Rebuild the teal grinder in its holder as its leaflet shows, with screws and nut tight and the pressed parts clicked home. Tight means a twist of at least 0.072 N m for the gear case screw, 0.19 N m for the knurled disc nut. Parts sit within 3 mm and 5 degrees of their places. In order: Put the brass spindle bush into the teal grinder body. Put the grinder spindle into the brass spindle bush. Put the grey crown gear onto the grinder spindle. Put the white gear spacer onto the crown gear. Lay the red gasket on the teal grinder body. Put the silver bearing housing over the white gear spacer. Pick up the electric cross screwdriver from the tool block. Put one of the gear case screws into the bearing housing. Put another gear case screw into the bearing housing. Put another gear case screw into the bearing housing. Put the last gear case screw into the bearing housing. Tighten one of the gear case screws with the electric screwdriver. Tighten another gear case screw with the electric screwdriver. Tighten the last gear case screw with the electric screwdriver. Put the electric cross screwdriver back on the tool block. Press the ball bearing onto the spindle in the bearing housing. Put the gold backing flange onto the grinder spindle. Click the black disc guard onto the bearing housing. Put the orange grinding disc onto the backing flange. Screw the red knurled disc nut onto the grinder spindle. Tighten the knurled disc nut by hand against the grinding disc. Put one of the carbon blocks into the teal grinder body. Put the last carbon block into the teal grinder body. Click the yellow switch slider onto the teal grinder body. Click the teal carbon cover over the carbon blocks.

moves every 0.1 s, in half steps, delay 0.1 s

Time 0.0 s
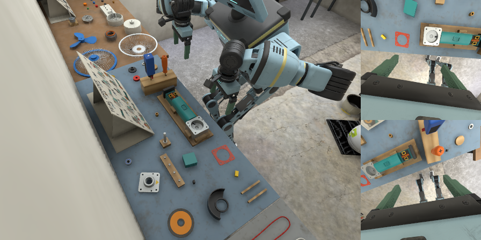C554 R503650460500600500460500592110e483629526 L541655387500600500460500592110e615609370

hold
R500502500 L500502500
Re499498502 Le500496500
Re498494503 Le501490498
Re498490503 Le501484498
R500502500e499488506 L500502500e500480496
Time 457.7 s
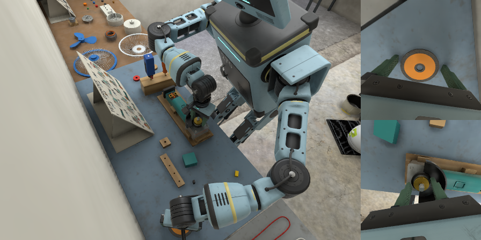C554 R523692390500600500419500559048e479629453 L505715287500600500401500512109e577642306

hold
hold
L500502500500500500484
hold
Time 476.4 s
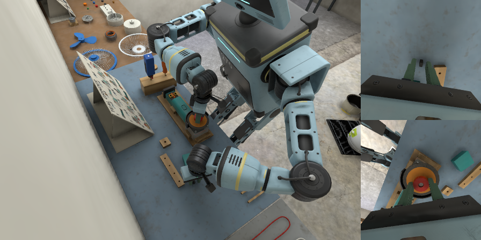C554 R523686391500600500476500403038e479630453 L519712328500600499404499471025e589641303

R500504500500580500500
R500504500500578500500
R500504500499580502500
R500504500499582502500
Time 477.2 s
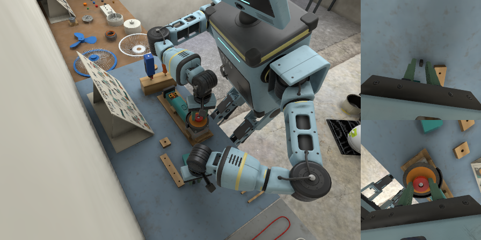C554 R523687391500600500401500490038e479634453 L519712328500600499404499471025e589641303

R502504501500580500500
R500504500500578500500
R502504501500578500500
R502504501500580500500
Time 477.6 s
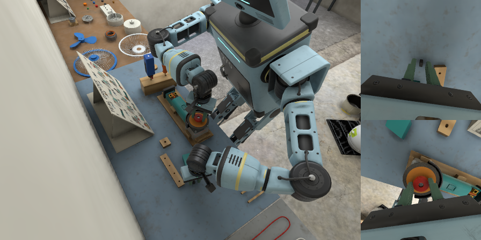C554 R523687391500600500411499546038e479636453 L518712328500600499404499471025e589641303

R502504501500580500500
R502504501500580500500
R502502501500580500500
R502504501500578500500
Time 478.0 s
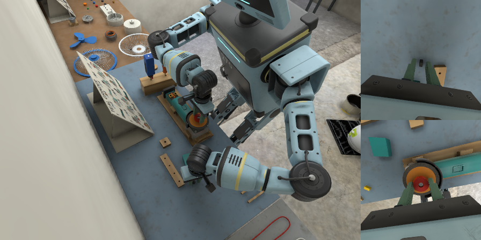C554 R523687391499600500453499588038e480639453 L518712328500600499404499471025e589641303

R502504501500578500500
R502504501500578500500
R502504501500576500500
R502504501500570500500
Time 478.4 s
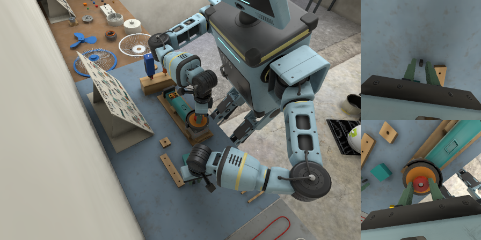C554 R523687391499600500510500600038e480642453 L519712328500600499404499471025e589641303

R502504501500554500500
R502502501500536500500
R500502500500518500500
hold
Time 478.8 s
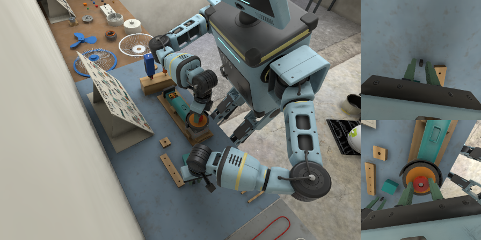C554 R523687391499600500547500589038e481644453 L519712328500600499404499471025e589641303

hold
hold
R501502498
R501500498
hold
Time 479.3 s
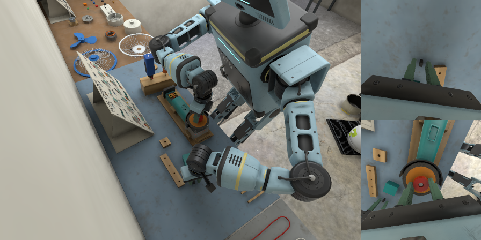C554 R523687391499600501551500586038e481644453 L519712328500600499404499471025e589641303

R501498498
R500498500
hold
hold
hold
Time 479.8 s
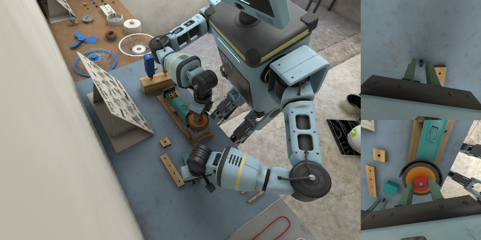C554 R523687391499600501551500586038e481644453 L518712328500600499404499471025e589641303

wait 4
R500496500
hold
hold
R500496500
hold
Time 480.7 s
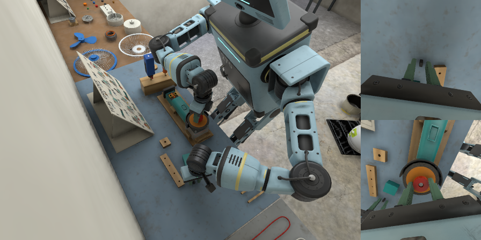C554 R523686391499600501551500586038e481644453 L519712328500600499404499471025e589641303

hold
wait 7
R502500501
R502506501
R500512500
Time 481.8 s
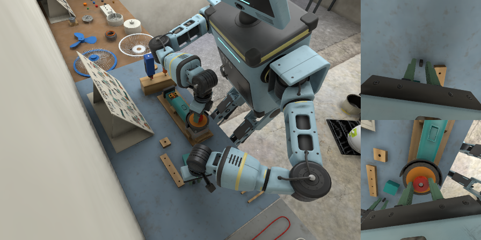C554 R523686391499600500551500586038e481644453 L518712328500600499404499471025e589641303

R500514500
R501518498
hold
hold
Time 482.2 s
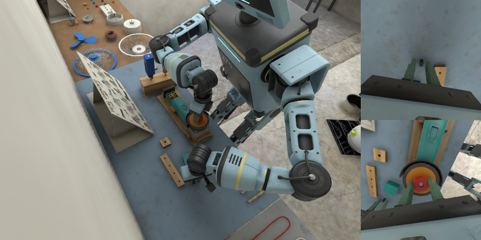C554 R523687391499600500551500586038e481644453 L519712328500600499404499471025e589641303

hold
hold
hold
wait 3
R499518502
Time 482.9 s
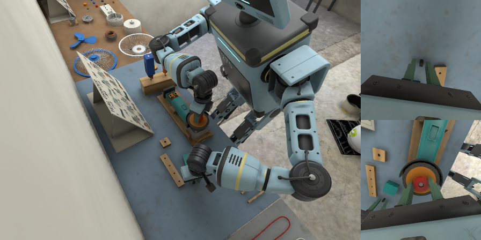C554 R523687390499600500551500586038e481644453 L519712328500600499404499471025e589641303

hold
R499516502
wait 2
R500514500
R500512500
R499510502
R499506502
R499504502
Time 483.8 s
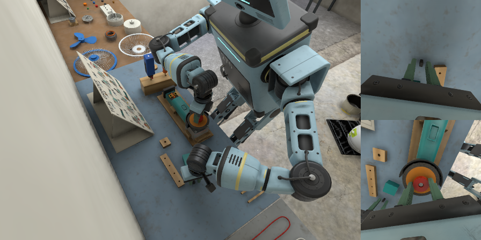C554 R523687390499600500551500586038e481644453 L519712328500600499404499471025e589641303

R499502502
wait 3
R500500500
hold
R502498501
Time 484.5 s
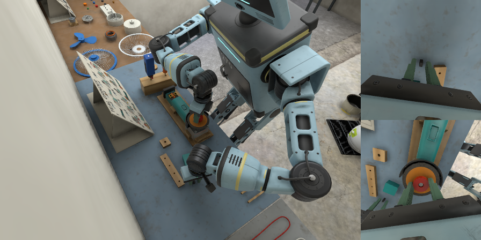C554 R523687391499600500551500586038e481645454 L519712328500600499404499471025e589641303

R502496501
R500496500
R500494500
R500496500
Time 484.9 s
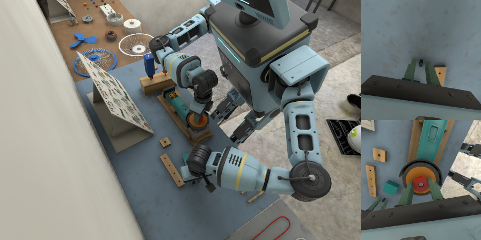C554 R523686391499600500551500586038e481644453 L518712328500600499404499471025e589641303

R500496500
R500494500
hold
R500494500
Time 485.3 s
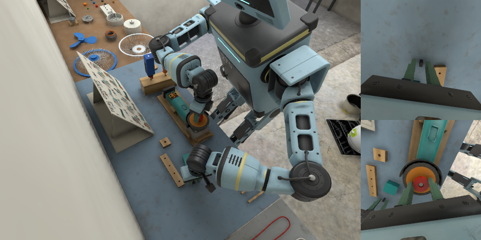C554 R523686391499600500551500586038e481644453 L518712328500600499404499471025e589641303

R500494500
R500494500
R500500500
hold
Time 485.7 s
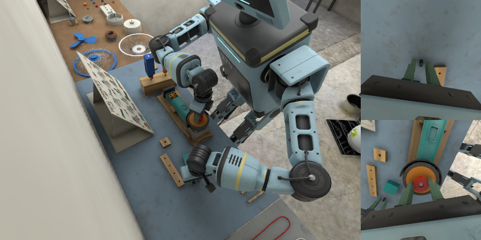C554 R523685391499600501551500586038e481644453 L518712328500600499404499471025e589641303

hold
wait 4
R500496500
hold
R500496500
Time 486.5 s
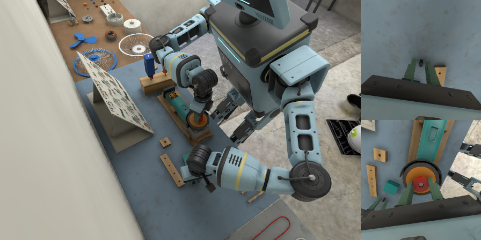C554 R523686391499600501551500586038e481644453 L518712328500600499404499471025e589641303

R500496500
R500494500
R500492500
R500500500
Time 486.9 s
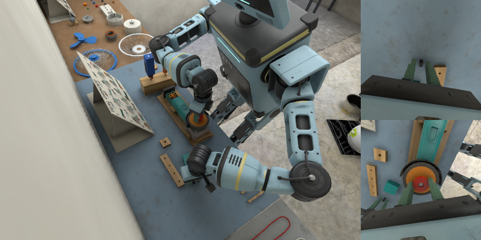C554 R523685391499600501551500586038e481644453 L518712328500600499404499471025e589641303

hold
hold
hold
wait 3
R500504500
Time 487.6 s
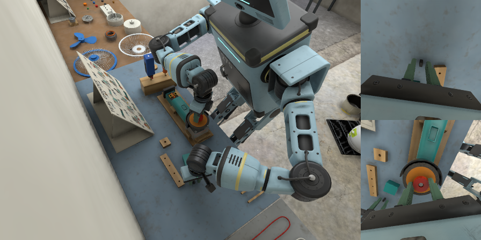C554 R523686390499600501551500586038e481644453 L518712328500600499404499471025e589641303

R500510500
R500512500
R502514501
R502516501
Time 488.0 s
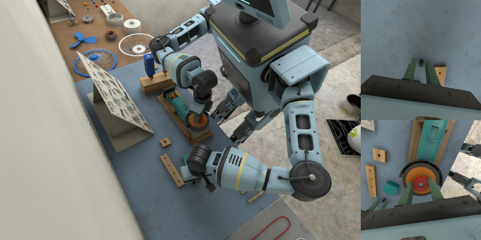C554 R523687391499600500551500586038e481645453 L519712328500600499404499471025e589641303

R500516500
R500516500
hold
hold
hold
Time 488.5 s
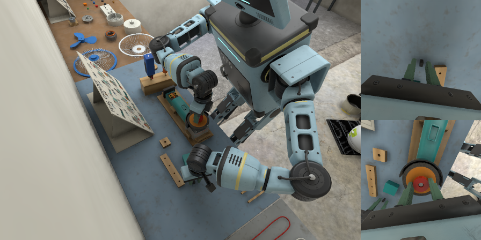C554 R523687390499600500551500586038e481645453 L519712328500600499404499471025e589641303

hold
hold
hold
R500514500
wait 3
R500512500
R500510500
R499506502
R499504502501500498515
R500504500500500500510
R502504501500500500500
hold
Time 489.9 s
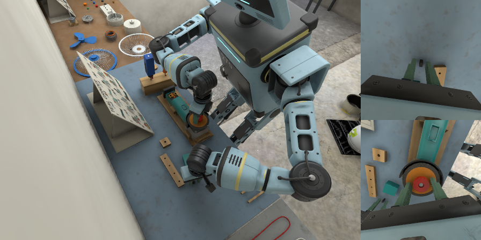C554 R523687390499600500551500586048e481645453 L518712328500600499404499471025e589641303

hold
hold
R500504500
R500510500
R500514500
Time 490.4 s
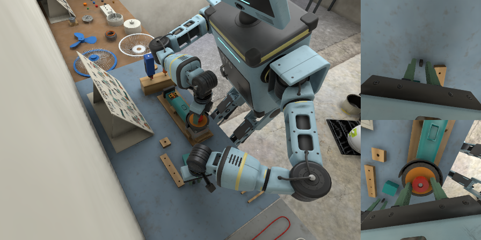C554 R524688391500600500551500586048e481645454 L518712328500600499404499471025e589641303

R498514499
R498514499
R497516501
hold
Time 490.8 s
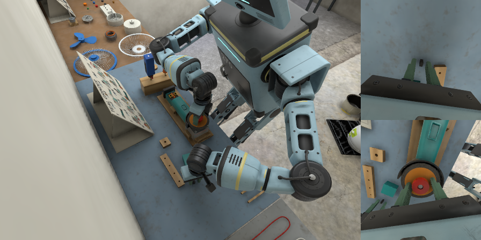C554 R524689391500600500550500586048e481646454 L519712328500600499404499471025e589641303

hold
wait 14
R500514500500500500503
R500512500
R497506501502502501496
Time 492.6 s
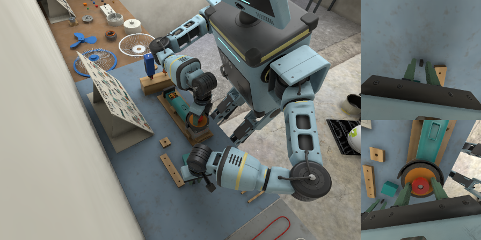C554 R524689390500600500550500586050e481647454 L519712328500600499404499471025e589641303

R497500501
R497494501500500500500
R499488502
R500488500
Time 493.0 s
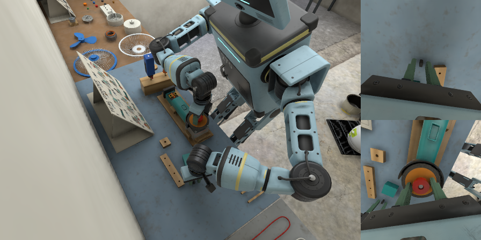C554 R523689391500600501551500586046e481646454 L519712328500600499404499471025e589641303

R501492498
hold
R500498500
hold
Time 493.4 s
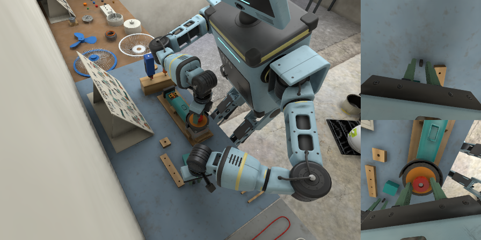C554 R523687390500600500551500586046e481645454 L519712328500600499404499471025e589641303

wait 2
R500502500500500500494
hold
R500500500500500500494
hold
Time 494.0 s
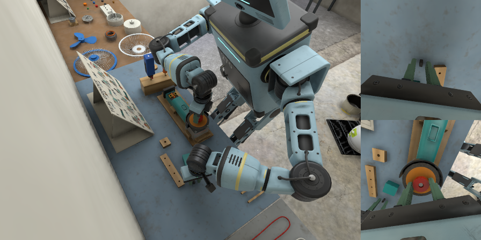C554 R523687391500600500551500586040e481645454 L519712328500600499404499471025e589641303

hold
hold
R500500500500500500494
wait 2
R500502500500498500500
R500504500500492500500
R500506500500482500500
R500508500500474500500
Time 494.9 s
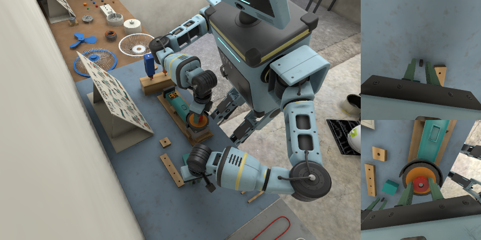C554 R523687391500600500547500588038e481645454 L519712328500600499404499471025e589641303

R500506500500464500500
R500506500501452498500
R500506500501442498500
R499508502500432500500
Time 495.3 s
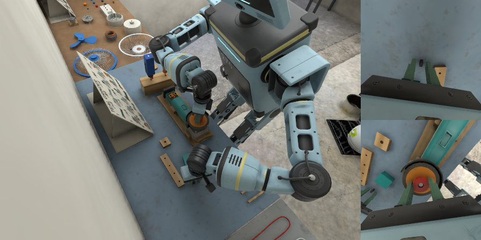C554 R523687390500600500519500598038e481644454 L519712328500600499404499471025e589641303

R501506503500426500500
R501506503502424501500
R500506500502424501500
R500506500503424499500
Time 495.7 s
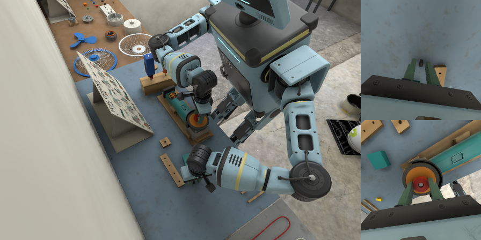C554 R523687391499600500466500594038e480643454 L519712328500600499404499471025e589641303

R499506502501422498500
R499508502500424500500
R499506502500424500500
R499506502502424501500
